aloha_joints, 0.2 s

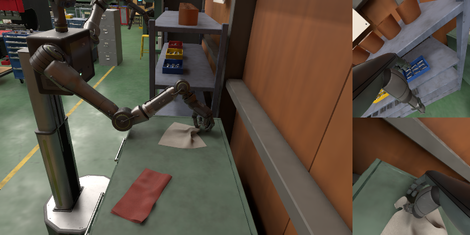R joints 48 10 79 -2 -91 23, 822 -237 1100, 1 0 -100, 97 -24 1, 31, tips 18 33 148, 29 80 151, 9 82 150, -12 49 74, -25 47 67. L joints 42 118 130 111 -78 48, 400 409 1497, 0 0 -100, -100 0 0, 114, tips 18 13 147, 25 -124 148, 5 -125 149, -15 -125 145, -33 -123 122. Torso joints 896. Camera 681 -1287 1707, 0 88 -47, 100 2 5
[0.734, 2.052, 2.263, 1.940, -1.357, 0.837, 1.00, 0.018, 0.013, 0.147, 0.025, -0.124, 0.148, 0.005, -0.125, 0.149, -0.015, -0.125, 0.145, -0.033, -0.123, 0.122, 0.837, 0.175, 1.383, -0.028, -1.580, 0.399, 0.27, 0.018, 0.033, 0.148, 0.029, 0.080, 0.151, 0.009, 0.082, 0.150, -0.012, 0.049, 0.074, -0.025, 0.047, 0.067, 0.896]

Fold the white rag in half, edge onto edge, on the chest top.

[0.734, 2.052, 2.263, 1.941, -1.358, 0.837, 1.00, 0.018, 0.013, 0.147, 0.025, -0.124, 0.148, 0.005, -0.124, 0.149, -0.015, -0.125, 0.145, -0.033, -0.123, 0.122, 0.842, 0.177, 1.367, -0.026, -1.567, 0.399, 0.55, 0.018, 0.011, 0.146, 0.029, 0.092, 0.149, 0.007, 0.093, 0.149, -0.012, 0.048, 0.076, -0.025, 0.047, 0.070, 0.896]
